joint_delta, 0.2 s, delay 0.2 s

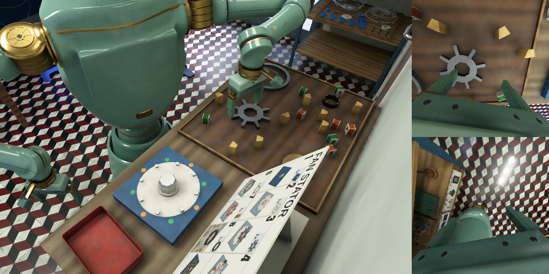R joints 75 82 -122 132 -158 63 -98, 247 -349 664, 0 0 -100, -50 -87 0, 110. L joints 112 70 -97 139 127 -106 112, 366 262 910, 0 -2 -100, 15 -99 2, 99. Torso joints 228. Base. Camera 863 -155 1491, -57 33 -75, 48 88 1

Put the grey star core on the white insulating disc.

L461611490511452508412503 B500500500
